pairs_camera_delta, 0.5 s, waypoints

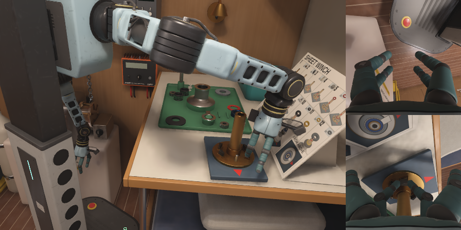R 240 108 736, -17 85 50, -42 39 -82, 112, tips 19 -92 115, 19 92 115, -19 15 134, -19 -14 133. L -484 275 1336, -18 93 32, -16 30 -94, 46, tips 19 31 131, 19 -31 131, -19 -31 131, -19 31 131. Base. Camera 1358, 5 -88 -47

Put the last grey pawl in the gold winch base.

R: position x=-1 y=+7 z=+3 rotation rx=-0.1 ry=+0.0 rz=-0.1 thumb thumb_x=+0 thumb_y=+0 thumb_z=+0 middle middle_x=+0 middle_y=-9 middle_z=-3 ring ring_x=+0 ring_y=+9 ring_z=-3 | L: rotation rx=-0.1 ry=+0.0 rz=+0.0 grip=+1 thumb thumb_x=+0 thumb_y=+0 thumb_z=+0 index index_x=+0 index_y=+0 index_z=+1 middle middle_x=+0 middle_y=+0 middle_z=+1 ring ring_x=+0 ring_y=+0 ring_z=+1 | base forward=+0 left=+0 turn_left=+0.0
